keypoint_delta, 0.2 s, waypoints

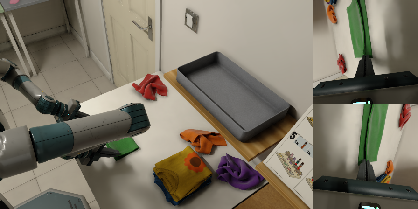R -187 1082 712, 61 70 37, 59 -71 37, 3. L -319 1085 910, 71 68 21, -58 72 -37, 2. Base. Camera 1115, 0 73 69, 100 0 0

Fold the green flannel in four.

R502499496496500502491508499 L501496501497504498493511495
